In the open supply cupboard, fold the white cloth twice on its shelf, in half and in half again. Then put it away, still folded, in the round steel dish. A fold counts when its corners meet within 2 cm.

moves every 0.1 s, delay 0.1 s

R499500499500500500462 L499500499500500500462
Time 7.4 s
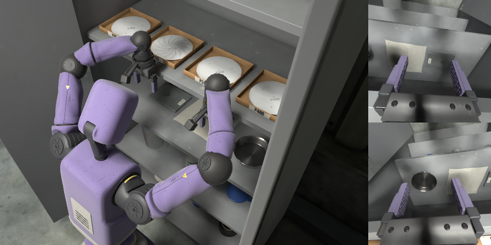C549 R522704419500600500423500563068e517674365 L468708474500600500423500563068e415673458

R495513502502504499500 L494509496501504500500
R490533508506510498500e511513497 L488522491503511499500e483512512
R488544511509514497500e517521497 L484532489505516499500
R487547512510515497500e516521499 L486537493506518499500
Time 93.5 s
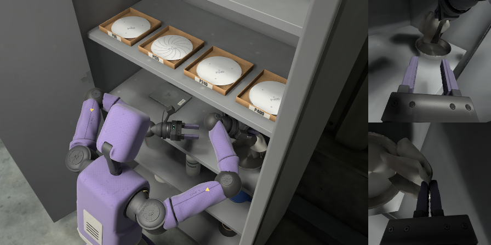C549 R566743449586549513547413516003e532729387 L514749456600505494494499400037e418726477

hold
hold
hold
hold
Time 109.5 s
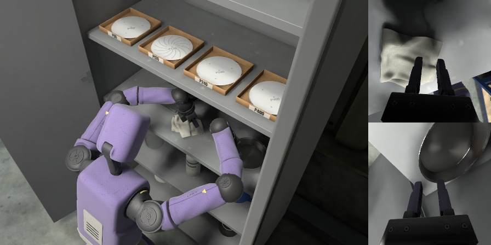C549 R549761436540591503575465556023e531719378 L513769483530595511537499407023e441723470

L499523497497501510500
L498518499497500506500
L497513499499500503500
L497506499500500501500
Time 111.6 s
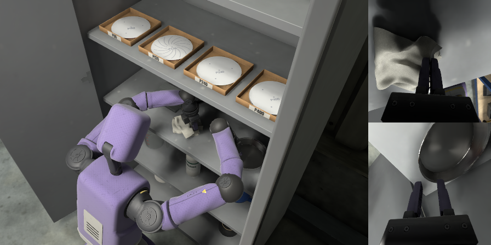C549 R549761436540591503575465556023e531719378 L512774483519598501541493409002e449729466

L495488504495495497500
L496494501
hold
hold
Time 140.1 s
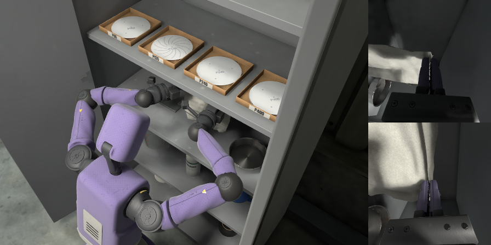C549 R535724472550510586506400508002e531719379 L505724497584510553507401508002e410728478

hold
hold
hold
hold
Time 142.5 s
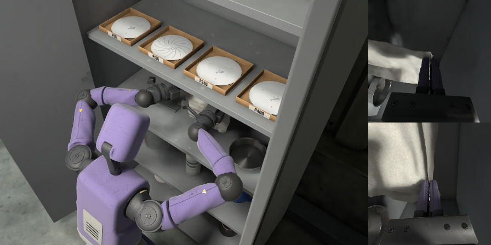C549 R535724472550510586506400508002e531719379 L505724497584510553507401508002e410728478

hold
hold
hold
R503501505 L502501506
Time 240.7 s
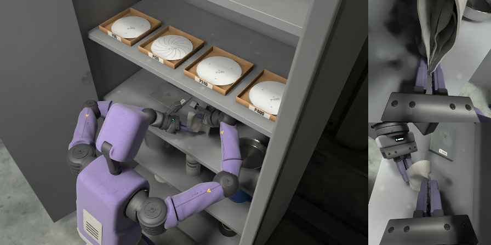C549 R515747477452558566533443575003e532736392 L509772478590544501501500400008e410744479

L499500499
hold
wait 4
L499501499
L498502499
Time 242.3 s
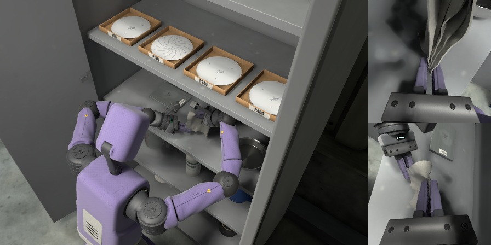C549 R515747477452558566533443575003e532736392 L507773479590544501501500400008e409744479

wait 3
L500499498
L501498498
L502498498
L502498498
L501497498
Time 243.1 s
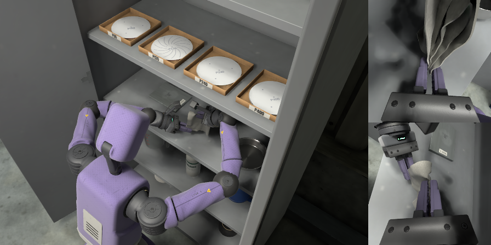C549 R515747477452558566533443575003e532736392 L508773479590544501501500400008e409744479

L501497498
hold
hold
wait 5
L499499498500500499512
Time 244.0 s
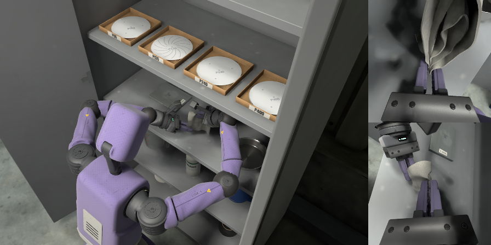C549 R515747477452558566533443575003e532736392 L509772480590544501501500400008e410744479

hold
hold
hold
hold
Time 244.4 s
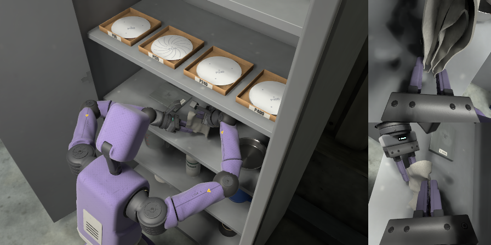C549 R515747477452558566533443575003e532736392 L509772480590543501501500400020e410744479

hold
L500500498
L500499497
L500499495
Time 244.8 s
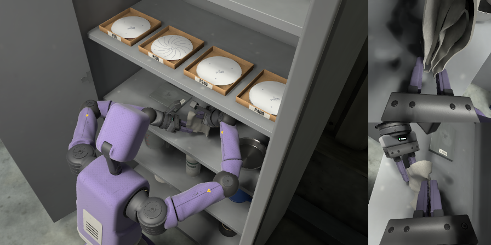C549 R515747477452558566533443575003e532736392 L509772480590543501501500400020e410744479

L500499495
L500498495
L501498495
L501498495
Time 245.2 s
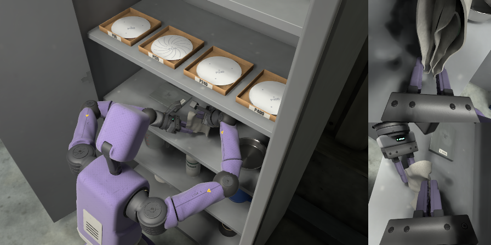C549 R515747477452558566533443575003e532736392 L509771478590543501501500400020e410744479

L500499496
hold
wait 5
L499499498500500500530
hold
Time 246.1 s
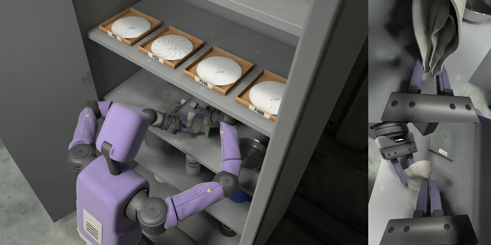C549 R515747477452558566533443575003e532736392 L509771477590543501501500400020e410745479

hold
hold
hold
hold
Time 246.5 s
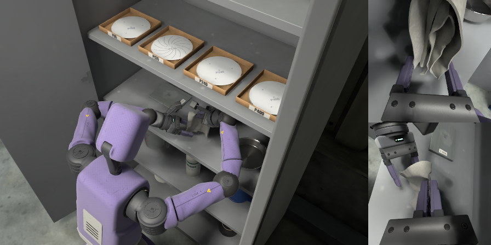C549 R515747477452558566533443575003e532736392 L509771477590544501501500400050e410745479

hold
hold
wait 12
L500500496500500500518
L500500494
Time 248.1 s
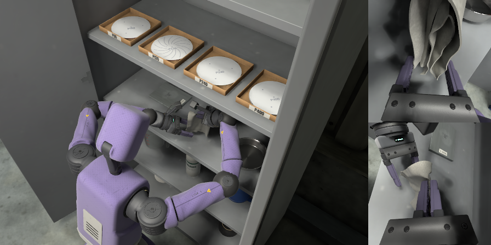C549 R515747477452558566533443575003e532736392 L509771477590543501501500400050e410745479

L499499493
L499499493
hold
hold
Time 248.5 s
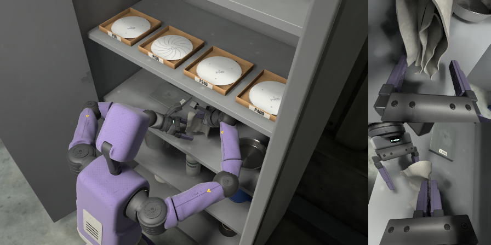C549 R515747477452558566533443575003e532736392 L509771475590544501501500400068e410745479

hold
hold
hold
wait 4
L492497497
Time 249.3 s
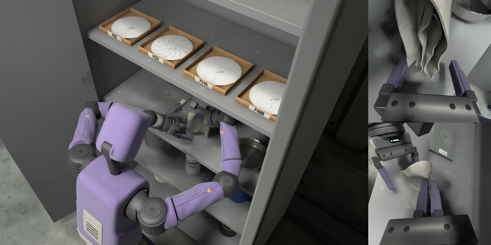C549 R515747477452558566533443575003e532736392 L509771475590544501501500400068e411745479

L486495497
L484493498
L485491499500500499500
L489488501500499497500
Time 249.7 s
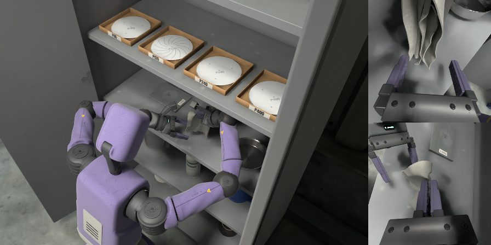C549 R515747477452558566533443575003e532736392 L504769475590543501501500400068e406744479

L492486503500499497500
L494485504500498496500
L496484504500497495500
L499484504501498495500
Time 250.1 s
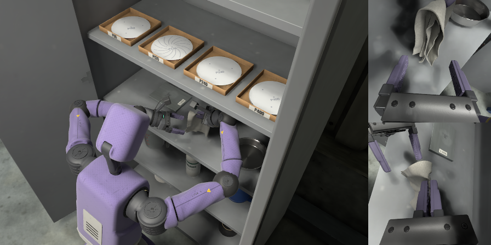C549 R515747477452558566533443575003e532736392 L500763477592538503503500400068e401743478

L502484504501498495500
L504485505500498496500
L505486505500499497500
L503492503
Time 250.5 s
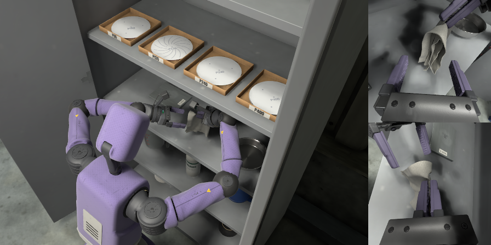C549 R515747477452558566533443575003e532736392 L502756480595532506506500400068e400742478

L501497500
hold
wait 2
L499499498500500500476
hold
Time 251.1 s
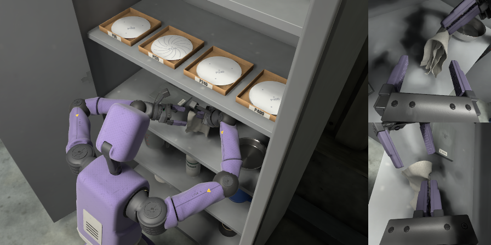C549 R515747477452558566533443575003e532736392 L502755481595531506506500400068e401741478

hold
hold
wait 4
L500500499
hold
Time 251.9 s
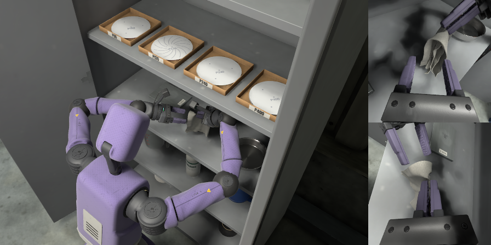C549 R515747477452558566533443575003e532736392 L502754481595531506506500400044e401741478

hold
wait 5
L501499499
L503499501
L504500502
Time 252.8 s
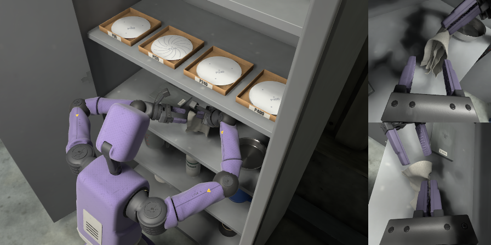C549 R515747477452558566533443575003e532736392 L502755481595531506506500400044e401741478

L504500501
L504500501
L505499501
L505499500
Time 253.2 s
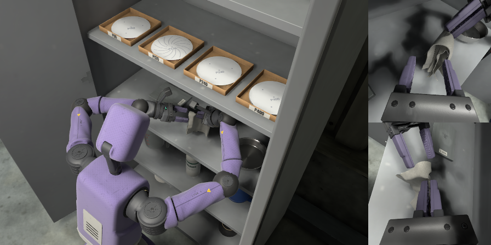C549 R515747477452558566533443575003e532736392 L505755482595531506506500400044e403741478

L504500500
L504501499
L505501499
L505501499
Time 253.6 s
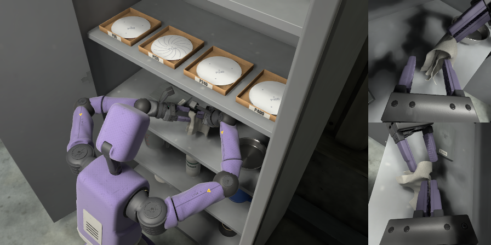C549 R515747477452558566533443575003e532736392 L507755483595531506506500400044e405741479

L505501498
L505501497
L504501497
L504501498
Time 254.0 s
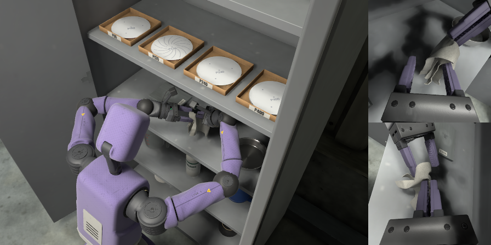C549 R515747477452558566533443575003e532736392 L509756483595531506506500400044e408741479

L504501497
L502501497
L500500498
hold
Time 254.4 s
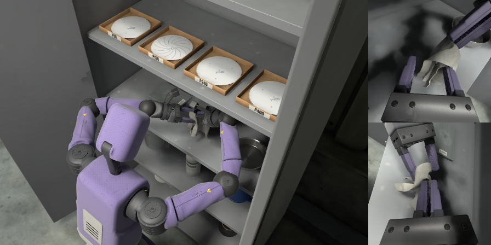C549 R515747477452558566533443575003e532736392 L511756483595531506506500400044e409742479

hold
hold
hold
hold
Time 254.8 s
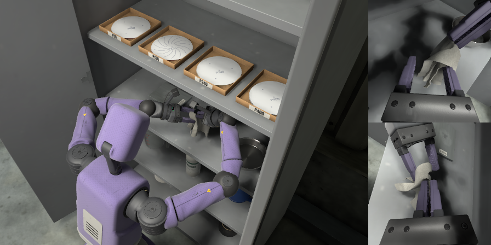C549 R515747477452558566533443575003e532736392 L511756483595531506506500400044e410742479

hold
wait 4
L499499499
L498499501
L497499501
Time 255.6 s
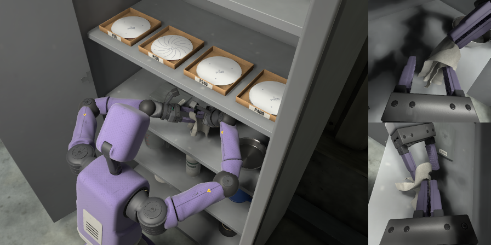C549 R515747477452558566533443575003e532736392 L511756483595531506506500400044e409742479

L497499501
L498499501
L498499501
L497499500
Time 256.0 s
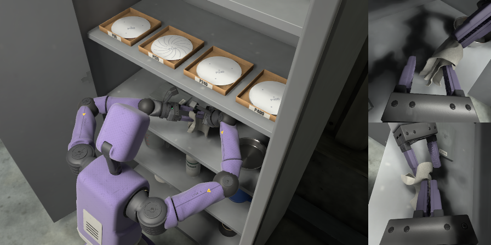C549 R515747477452558566533443575003e532736392 L510756485595531506506500400044e409741479

L497499500
hold
hold
hold
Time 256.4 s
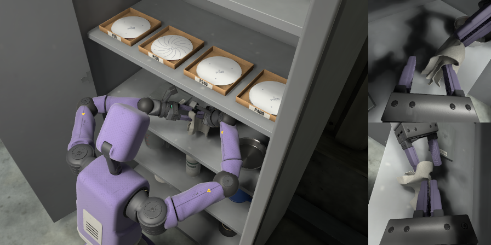C549 R515747477452558566533443575003e532736392 L509756485595531506506500400044e408740479

hold
hold
hold
hold
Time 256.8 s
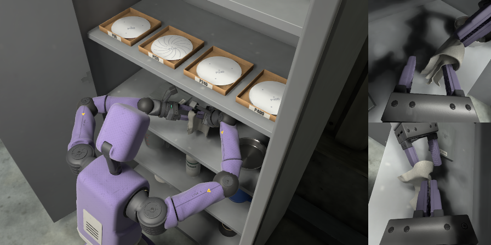C549 R515747477452558566533443575003e532736392 L509756485595531506506500400044e408740479

hold
hold
hold
hold
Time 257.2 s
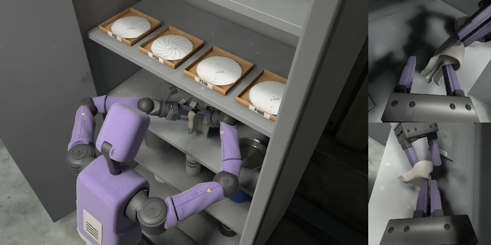C549 R515747477452558566533443575003e532736392 L509756485595531506506500400044e408740479

hold
hold
hold
hold
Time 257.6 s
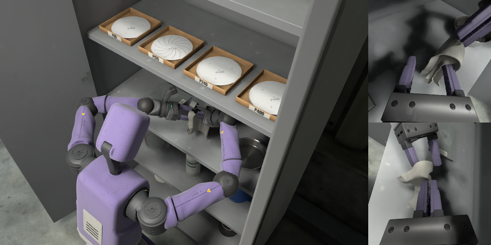C549 R515747477452558566533443575003e532736392 L509756485595531506506500400044e408740479

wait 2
L500501498
L501502497
L502502496
L502501495
L502499496
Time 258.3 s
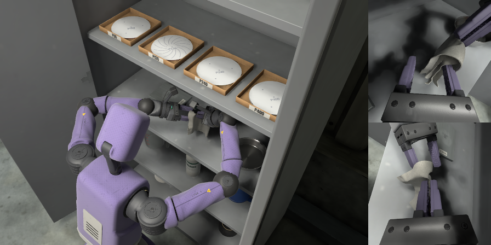C549 R515747477452558566533443575003e532736392 L510757485595531506506500400044e408741479

L502497497
L501496497
L499495498
L499495498
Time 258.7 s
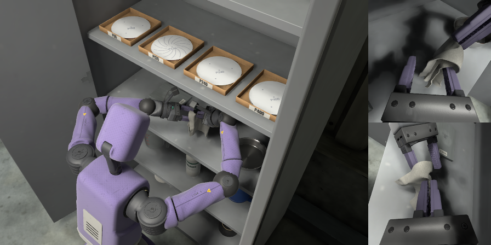C549 R515747477452558566533443575003e532736392 L511756484595531506506500400044e409741479

L499496498
L500495498
L499495499
L499496499
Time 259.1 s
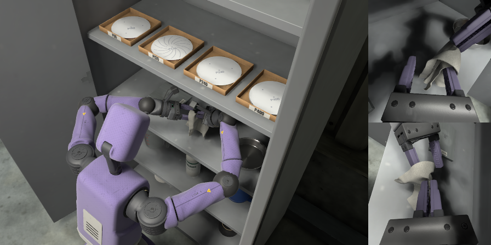C549 R515747477452558566533443575003e532736392 L511754485595531506506500400044e409740479

L499496498
L499495498
L499495499
hold
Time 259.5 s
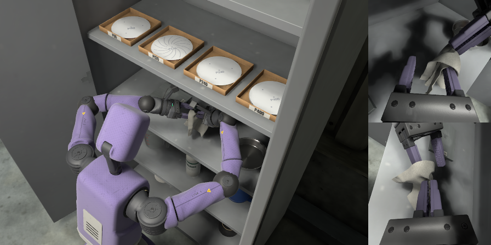C549 R515747477452558566533443575003e532736392 L511752485595531506506500400044e409738479

hold
hold
hold
hold
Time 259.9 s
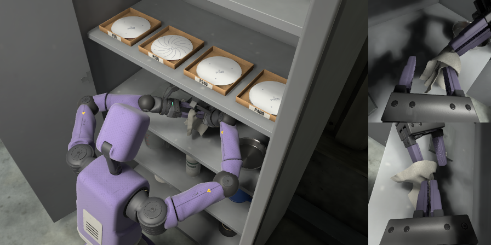C549 R515747477452558566533443575003e532736392 L510752485595531506506500400044e409738479

hold
hold
hold
hold
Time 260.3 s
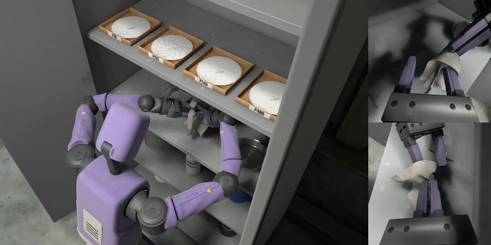C549 R515747477452558566533443575003e532736392 L510752485595531506506500400044e409738479

hold
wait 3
L499499494500500499460
L500499491500500499460
L500499491500500500461
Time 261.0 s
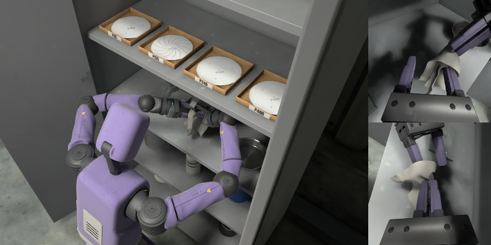C549 R515747477452558566533443575003e532736392 L510752484595531506506500400040e409739479

L500500491
L500500490
L500499491
L500499494
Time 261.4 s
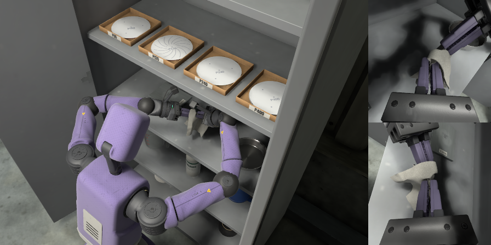C549 R515747477452558566533443575003e532736392 L511752481595531506506500400004e409740479

hold
hold
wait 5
L499500498
hold
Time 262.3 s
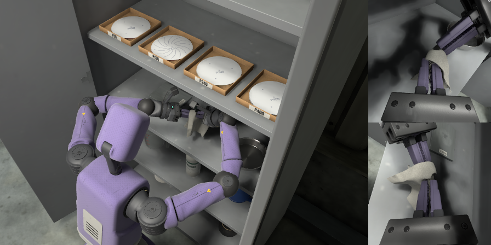C549 R515747477452558566533443575003e532736392 L511752480595531506506500400004e409740479

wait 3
R500497500500500500531
R502494501
R503493501
R502494501
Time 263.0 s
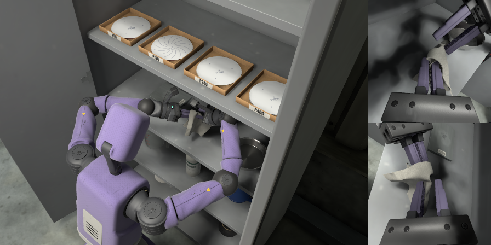C549 R516746477452558565533443575024e531736392 L511752480595531506506500400004e409740479

R501496500
hold
hold
hold
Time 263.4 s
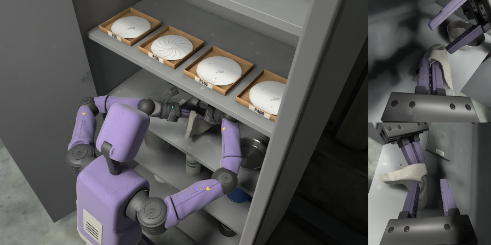C549 R516745478452558565533443575034e531735394 L511752480595531506506500400004e409740479

hold
hold
hold
hold
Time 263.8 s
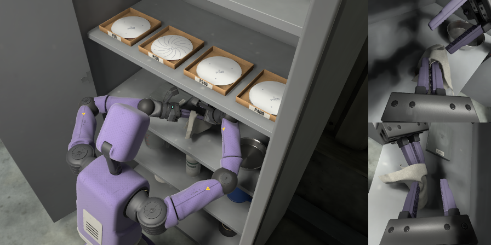C549 R516745478452558565533443575034e531735394 L511752480595531506506500400004e409740479

hold
hold
hold
hold
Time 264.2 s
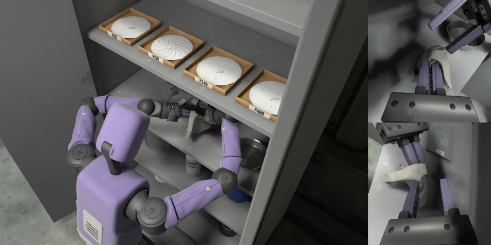C549 R516745478452558566533443575034e531735394 L511752480595531506506500400004e409740479

hold
hold
hold
hold
R503500496500500500516
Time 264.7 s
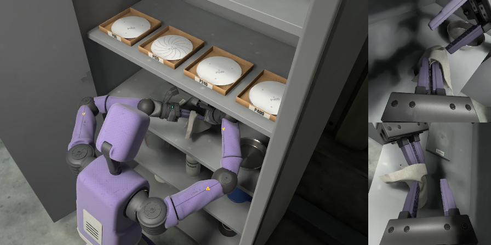C549 R516745478452558566533443575034e531735394 L511752480595531506506500400004e409740479

R507500494
R509501494
R508502494
R507505495499499500500
